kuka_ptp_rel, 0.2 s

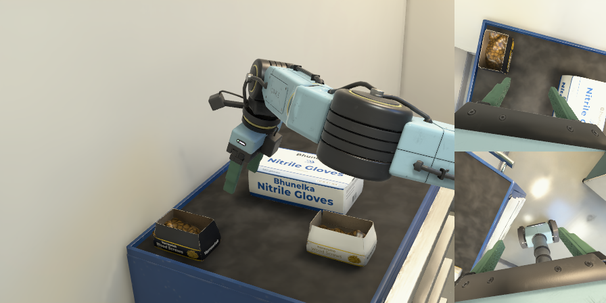R joints 101 7 -81 78 -82 102 -108, 454 15 155, 0 0 -100, 0 -100 0, 110. L joints -18 111 12 88 94 -70 51, 434 603 113, 25 24 -94, 70 -71 1, 78. Torso joints 291. Camera -482 836 622, 88 -20 -43, -25 -97 -6

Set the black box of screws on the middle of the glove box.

R: PTP_REL {A1 -0.01, A2 -0.02, A3 -0.01, A4 -0.06, A5 -0.01, A6 0.00, A7 -0.05}
L: PTP_REL {A1 5.18, A2 -4.07, A3 -3.01, A4 -2.68, A5 -2.18, A6 -1.96, A7 -5.14}
